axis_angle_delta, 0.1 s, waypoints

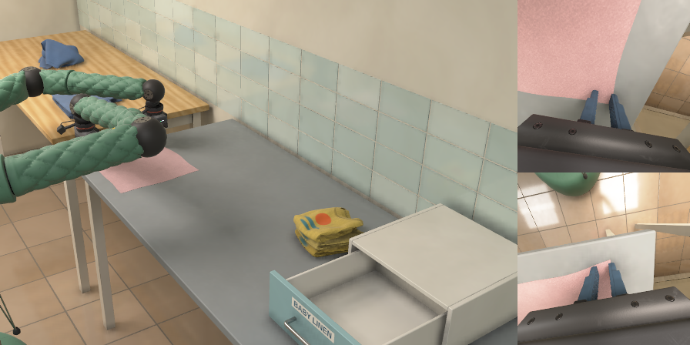R 607 141 13, 0 0 -100, -1 100 0, 19. L 882 140 13, 0 0 -100, -1 100 0, 21. Base. Camera -136 -1909 1020, 53 72 -45, 81 -59 1

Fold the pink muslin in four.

right position: 0.0 0.0 -0.3; rotation: -0.13 0.50 -0.85 0.4; gripper: 1.6
left position: 0.1 -0.1 -0.3; rotation: -0.49 0.42 -0.76 0.6; gripper: 1.6
base: 0.0 0.1 0.0
